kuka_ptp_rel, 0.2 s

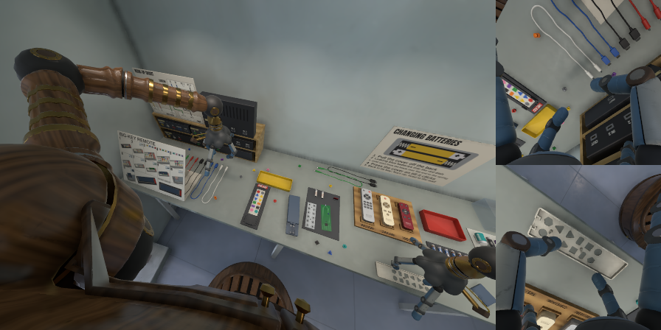R joints 96 91 -127 118 72 -58 -52, 391 -567 48, 0 0 -100, 18 98 0, 81, tips 0 -51 178, 143 0 160, 0 50 178, -144 0 159. L joints 60 103 -115 113 93 -63 -42, 603 357 190, -1 0 -100, 1 100 0, 60, tips 0 40 171, 146 0 158, 0 -40 171, -147 0 157. Torso joints 401. Base. Head 20 52. Camera 105 25 839, 58 21 -78, 34 -94 0

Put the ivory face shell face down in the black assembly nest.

R: GRIP(74.6)
R: SET_thumb({thumb_x 0.0, thumb_y 2.0, thumb_z 0.9})
R: SET_middle({middle_x 0.0, middle_y -2.2, middle_z 0.8})
L: GRIP(60.3)
